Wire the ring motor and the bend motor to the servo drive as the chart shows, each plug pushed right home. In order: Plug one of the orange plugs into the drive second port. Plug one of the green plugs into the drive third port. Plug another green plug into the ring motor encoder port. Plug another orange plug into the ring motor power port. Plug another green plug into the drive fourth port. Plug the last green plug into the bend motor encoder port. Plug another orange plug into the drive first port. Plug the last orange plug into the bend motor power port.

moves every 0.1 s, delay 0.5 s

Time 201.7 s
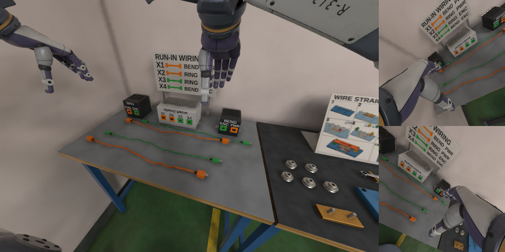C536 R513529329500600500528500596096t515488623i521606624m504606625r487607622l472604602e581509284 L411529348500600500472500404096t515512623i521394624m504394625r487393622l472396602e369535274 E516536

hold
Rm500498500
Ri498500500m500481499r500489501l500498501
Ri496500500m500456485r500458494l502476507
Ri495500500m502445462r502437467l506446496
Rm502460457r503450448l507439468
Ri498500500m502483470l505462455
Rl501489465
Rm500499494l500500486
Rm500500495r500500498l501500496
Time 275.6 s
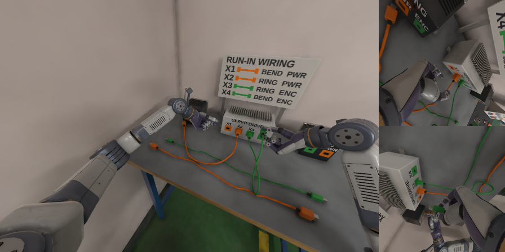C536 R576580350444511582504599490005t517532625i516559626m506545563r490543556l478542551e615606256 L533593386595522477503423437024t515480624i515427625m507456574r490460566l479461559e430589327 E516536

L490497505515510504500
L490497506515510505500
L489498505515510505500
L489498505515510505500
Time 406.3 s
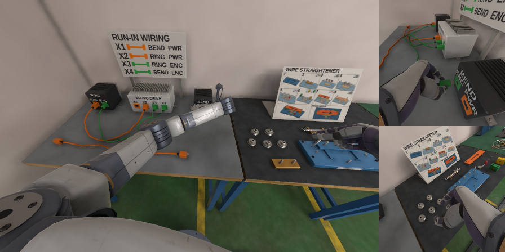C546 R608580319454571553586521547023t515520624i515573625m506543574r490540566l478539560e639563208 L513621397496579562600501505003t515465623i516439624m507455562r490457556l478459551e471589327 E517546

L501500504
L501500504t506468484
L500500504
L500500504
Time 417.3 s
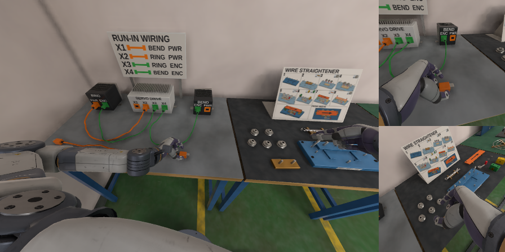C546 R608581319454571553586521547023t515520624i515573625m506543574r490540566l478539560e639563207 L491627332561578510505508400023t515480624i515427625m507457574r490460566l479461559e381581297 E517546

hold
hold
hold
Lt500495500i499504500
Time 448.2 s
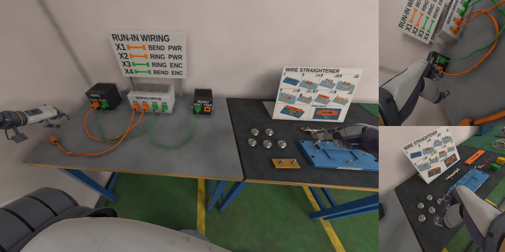C546 R608580319454571553586521547023t515520624i515573625m506543574r490540566l478539560e639563208 L341609363481587544440526424024t515480624i515426626m506457574r490459566l479462559e370589256 E517546

L493497495500501505500
hold
hold
hold
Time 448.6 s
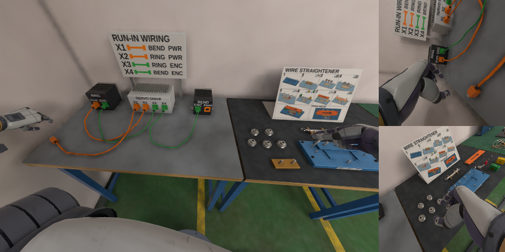C546 R608580319454571553586521547023t515520624i515573625m506543574r490540566l478539560e639563207 L327605356462579548434513426024t515480624i515426626m506457574r490459566l479462559e370588251 E517546

E509498
E533493
E566485
E595478
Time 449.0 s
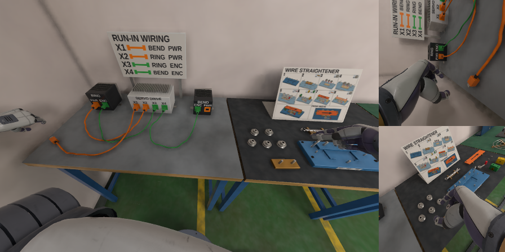C546 R608581319454571553586521547023t515520624i515573625m506543574r490540566l478539560e639563207 L323604353456575549432508427024t515480624i515426626m506457574r490459566l479462559e370587249 E517546

E610474
E606475
E583481
E550489
hold
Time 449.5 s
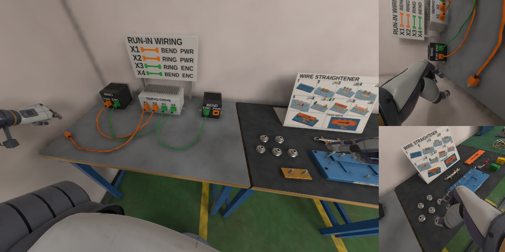C544 R617581306460571558591521537023t515520624i515573625m506543574r490540566l478539560e635563191 L339605373462575554424508436024t515480624i515426626m506457574r490459566l479462559e373588264 E524544

hold
hold
hold
hold
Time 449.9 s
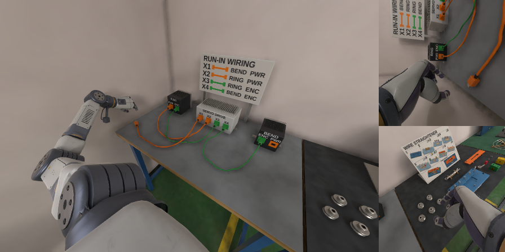C538 R638583246489571569598521493023t515520624i515573625m506543574r490540566l478539560e605565135 L417607428489575565403508475024t515480624i515426626m506457574r490459566l479462559e400590315 E550538

hold
L500508500
L499517500
L499525499
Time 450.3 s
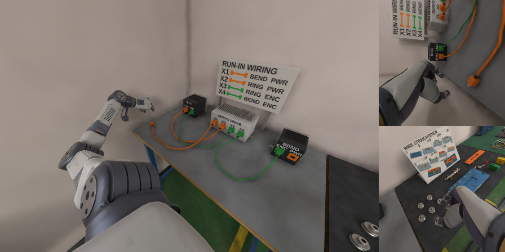C537 R639583235495571570597521486023t515520624i515573625m506543574r490540566l478539560e596566127 L433607434495575566402508483024t515480624i515426626m506457574r490459566l479462559e407590322 E554537

L500527499
L500528500500501499500
L500528500e503509497
L500526499
L500521499
L500512499
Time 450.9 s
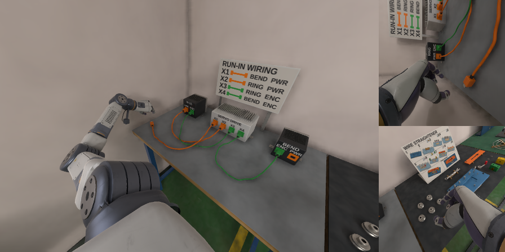C537 R639584235495571570597521486023t515520624i515573625m506543574r490540566l478539560e596566127 L433613433495575566402508483024t515480624i515426626m506457574r490459566l479462559e408592322 E554537

hold
hold
hold
L500501500
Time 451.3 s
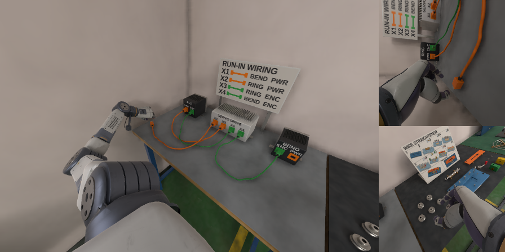C537 R639583235495571570597521486023t515520624i515573625m506543574r490540566l478539560e597566127 L433624433496575566402509484024t515480624i515426626m506457574r490459566l479462559e409596320 E554537

L499503500
L499505501
L499506501
L500506501
L500506500
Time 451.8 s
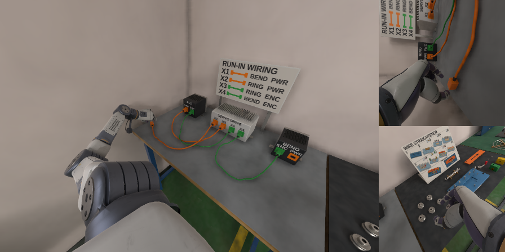C537 R639583235495571570597521486023t515520624i515573625m506543574r490540566l478539560e597566127 L433627433496575566402509484024t515480624i515426626m506457574r490459566l479462559e410597320 E554537

L500505500500501500500
L500506500
L500506501
L499506501
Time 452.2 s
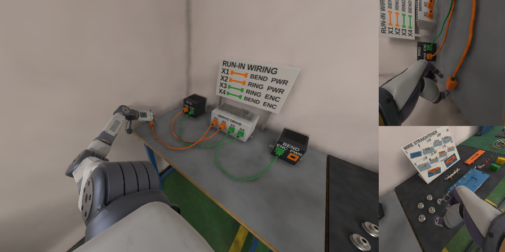C537 R639583235495571570597521486023t515520624i515573625m506543574r490540566l478539560e597566127 L433628433496575566402509484024t515480624i515426626m506457574r490459566l479462559e410598320 E554537

L499506500
L500506500500500501500
L500504500
hold
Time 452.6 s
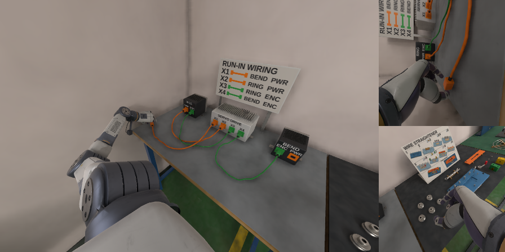C537 R639583235495571570597521486023t515520624i515573625m506543574r490540566l478539560e597566127 L433631433497575566402509485024t515480624i515426626m506457574r490459566l479462559e411599320 E554537

hold
L500501499i500502499
L500502498t501493499i501509498m500499499r500500499l500499500
Lt500496500i500505500m500499500r500501500
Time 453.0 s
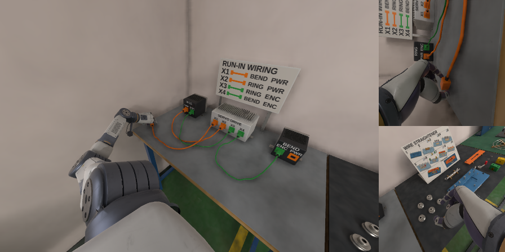C537 R639583235495571570597521486023t515520624i515573625m506543574r490540566l478539560e597566127 L433633434496575566401508485024t515480624i515426626m506457574r490459566l479462559e411600320 E554537

Lt500496500
Lt499498501i499502501m500500501r500500501
Lt500497500i500505500
Lt500496500i500506500
Lt500495500i500506500
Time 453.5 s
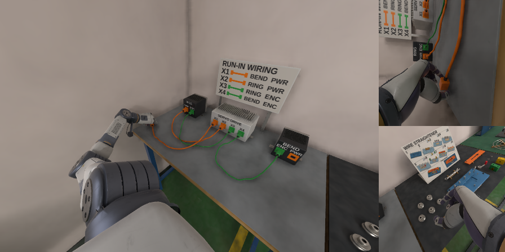C537 R639583235495571570597521486023t515520624i515573625m506543574r490540566l478539560e597566127 L433634433496575566401508485021t515479624i516429625m506457574r490459566l479461559e411600320 E554537

Lt500499500i500502500
Lt501485495i502516494m500500498r500500498l500500499
Lt503471489i505529487m500500497r500500497l500500497
Lt504462483i507535481m500500497r500500497l501500497
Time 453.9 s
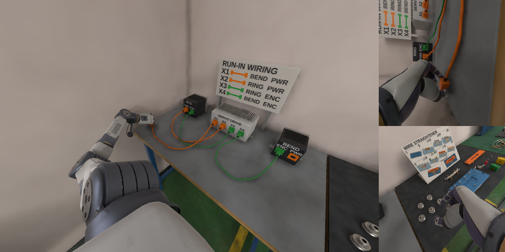C537 R639583235495571570597521486023t515520624i515573625m506543574r490540566l478539560e597566127 L433634433496575566401508485015t515474624i515433626m506456574r490460566l479461559e411600320 E554537

Lm500500497r500500497
Lt505462483i507534482m500500497r500500497l501499498
Lm500500497r500500497l500500498
Li507534482m500500497r500500497l500500498
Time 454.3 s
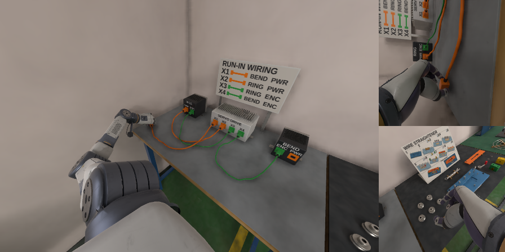C537 R639583235495571570597521486023t515520624i515573625m506543574r490540566l478539560e597566127 L433634433496575566401508485011t515473624i515437626m506456574r490460566l478461559e411600320 E554537

Lm500500497r500499497l500500498
hold
Lm500500497r500499498l500499498
hold
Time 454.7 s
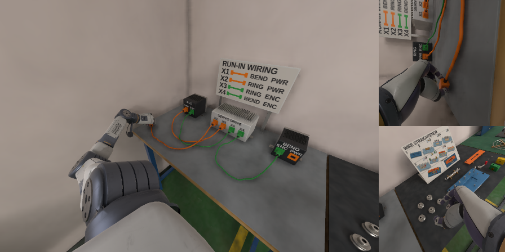C537 R639583235495571570597521486023t515520624i515573625m506543574r490540566l478539560e597566127 L433634433496575566401508485009t514471624i516439625m506456570r490460562l479460556e411600320 E554537

hold
L501493499m500499498r500499499l500499499
L502486498
L503479497
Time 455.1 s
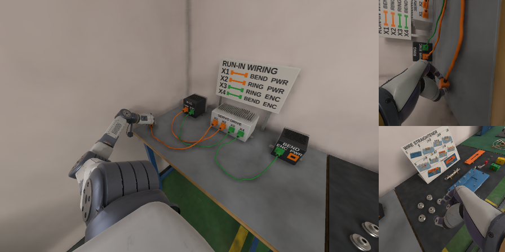C537 R639583235495571570597521486023t515520624i515573625m506543574r490540566l478539560e597566127 L433634433496575566401508485009t515471624i516439625m506456566r490459558l479460553e411600320 E554537

L504475496500501500500r500499499e492490498
L506469495500503500500
L509466494500505500500
L514464494500507500500
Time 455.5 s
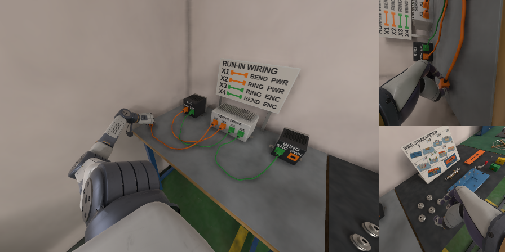C537 R639583235495571570597521486023t515520624i515573625m506543574r490540566l478539560e597566127 L433632433496575566401508485010t515471624i516439625m506455563r490458557l478459551e411600320 E554537

L518466494500507499500
L520466494500507500500
L521466494500507500500e498486508
L520468493500508500500
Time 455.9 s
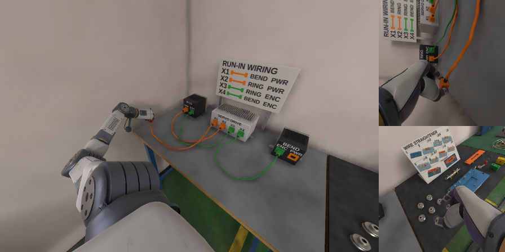C537 R639583235495571570597521486023t515520624i515573625m506543574r490540566l478539560e597566127 L435621431498575566401508488010t514471624i516439625m506455563r490457556l478458551e408596319 E554537

L520469492499508499500
L521470491499510500500
L523469491500512500500
L525470490500514500500
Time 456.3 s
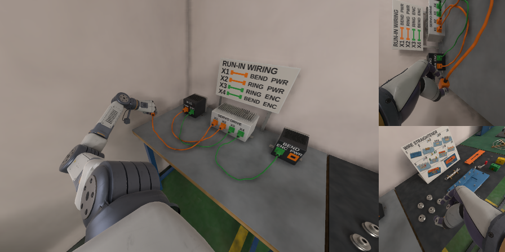C537 R639583235495571570597521486023t515520624i515573625m506543574r490540566l478539560e597566127 L442608429504575566400508497010t514471624i516439625m506455563r490457556l478458551e407592321 E554537

L526470489500514500500
L527471488500514500500
L527473487500514500500e504485513
L527477487500514499500
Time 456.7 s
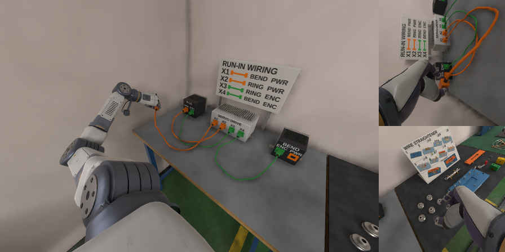C537 R639583235495571570597521486023t515520624i515573625m506543574r490540566l478539560e597566127 L451595425512575565401508510010t514471624i516439625m506455563r490457556l478458551e407588325 E554537

L528482486499514499500
L529486486499515500500
L529489486500515500500t506462482i507534483
L529492485500515500500
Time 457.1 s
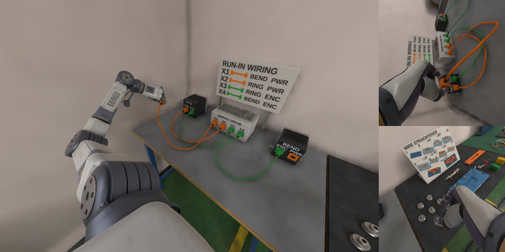C537 R639583235495571570597521485023t515520624i515573625m506543574r490540566l478539560e597566127 L462583420525575562405508529010t514471624i516439625m506455563r490457556l478458551e410583330 E554537

L530494484500515500500
L530496484500514500500
L529497485499514500500e505487508
L525498486499512500500
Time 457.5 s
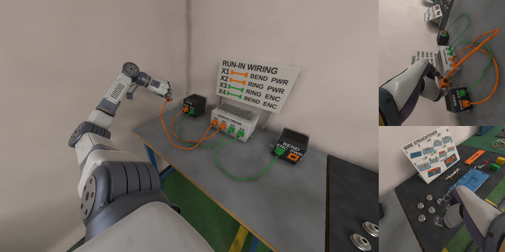C537 R639583235495571570597521485023t515520624i515573625m506543574r490540566l478539560e597566127 L474575414537575555412508547010t514471624i516439625m506455563r490457556l478458551e412577335 E554537

L521499488499510499500
L517499490500508499500
L513500493500506500500
L507500496
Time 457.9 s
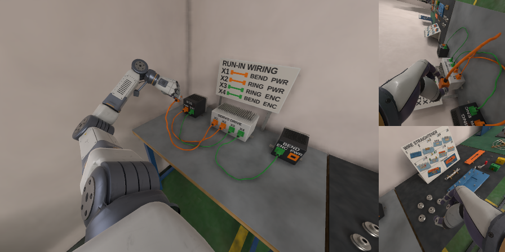C537 R639583235495571570597521485023t515520624i515573625m506543574r490540566l478539560e597566127 L486573408547575547424507564009t515471624i515438625m506455563r490457556l478458551e415574339 E554537

hold
hold
hold
hold
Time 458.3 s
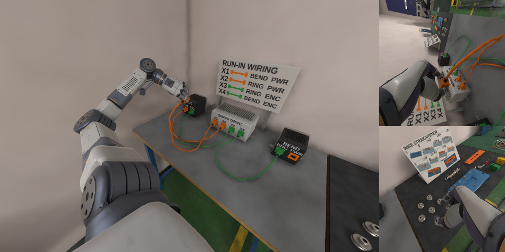C537 R639583235495571570597521486023t515520624i515573625m506543574r490540566l478539560e597566127 L495573403553575540433508574009t515471624i515438625m506455563r490457556l478458551e417569342 E554537

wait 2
B500496500
B503485500
B508470501
B510457501
B511448500
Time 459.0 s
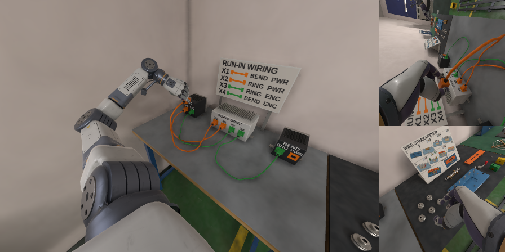C537 R639583235495571570597521486023t515520624i515573625m506543574r490540566l478539560e597566127 L496573402553575539434508575009t515471624i515438625m506455563r490457556l478458551e417569343 E554537

B512445500
B512446500
B511453500
B509464500
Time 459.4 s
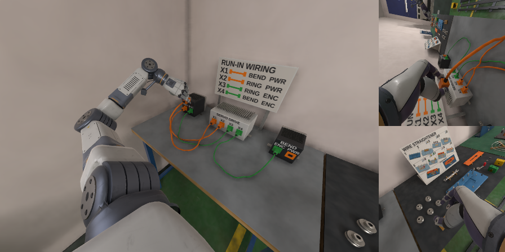C538 R640582234496572570597520485023t515520624i515573625m506543574r490540566l478539560e598566126 L496573402554575538434509575009t515471624i515438625m506455563r490457556l478458551e419569341 E554537

B505478500
hold
hold
hold
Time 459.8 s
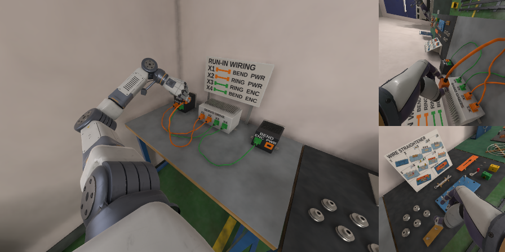C537 R639583235495571570597521486023t515520624i515573625m506543574r490540566l478539560e596566128 L496572402553575539434508575009t515471624i515438625m506455563r490457556l478458551e417569343 E554537

hold
hold
hold
hold
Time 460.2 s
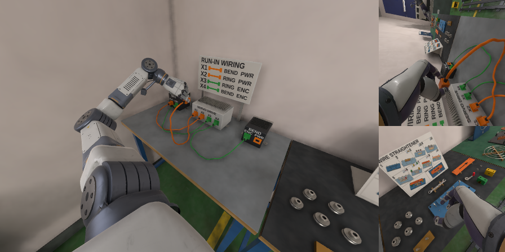C537 R639583235495571570597521486023t515520624i515573625m506543574r490540566l478539560e596566128 L496572402553575539434507575009t515471624i515438625m506455563r490457556l478458551e416569343 E554537

hold
hold
hold
hold
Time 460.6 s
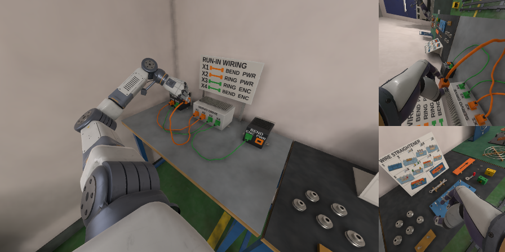C537 R639583235495571570597521485023t515520624i515573625m506543574r490540566l478539560e597566127 L496573402553575539434508575009t515471624i515438625m506455563r490457556l478458551e417569342 E554537

hold
hold
hold
hold
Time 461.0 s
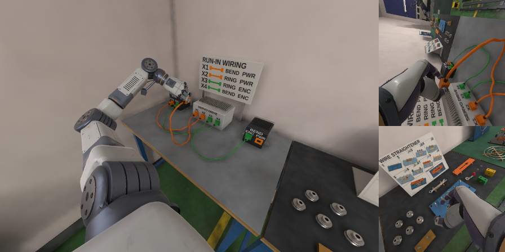C537 R639582235495571570597521486023t515520624i515573625m506543574r490540566l478539560e597566127 L496573402553575539434508575009t515471624i515438625m506455563r490457556l478458551e417569342 E554537

hold
hold
hold
hold
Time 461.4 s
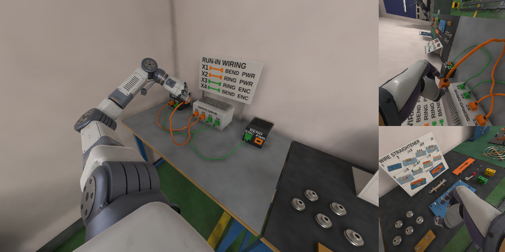C537 R639583235495571570597521486023t515520624i515573625m506543574r490540566l478539560e597566127 L496573402553575539434508575009t515471624i515438625m506455563r490457556l478458551e417569343 E554537

hold
Le502504501
Le504508502
Le506512502
Le507512503
Le508513503
Le509514503
Le511514504
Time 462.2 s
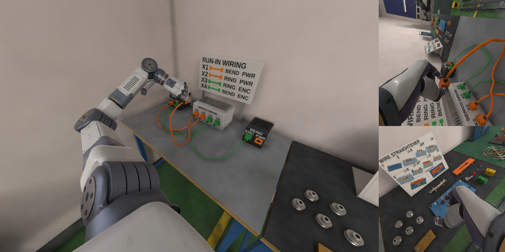C537 R639582235495571570597521486023t515520624i515573625m506543574r490540566l478539560e597566127 L496573402553575539434508575009t515471624i515438625m506455563r490457556l478458551e417569343 E554537

Le512515504
Le513515504
Le514515504
Le516516505
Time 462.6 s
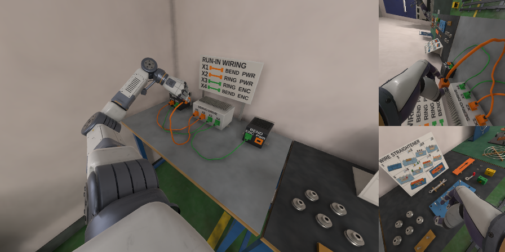C537 R639582235495571570597521486023t515520624i515573625m506543574r490540566l478539560e597566127 L496572402553575539434508575009t515471624i515438625m506455563r490457556l478458551e420574344 E554537

Le518516505
Le520516506
Le522516506
Le522514505
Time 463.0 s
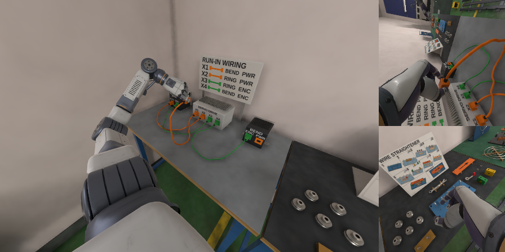C537 R639583235495571570597521486023t515520624i515573625m506543574r490540566l478539560e597566127 L496573402553575539434508575009t515471624i515438625m506455563r490457556l478458551e425580345 E554537

hold
hold
hold
hold
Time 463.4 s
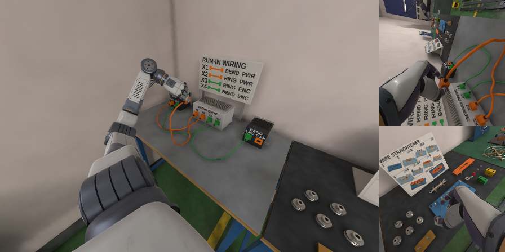C537 R639582235495571570597521485023t515520624i515573625m506543574r490540566l478539560e597566127 L496572402553575539434508575009t515470624i515438625m506455563r490457556l478458551e432586348 E554537

hold
Lt507463483i507535482
E497500
E479503
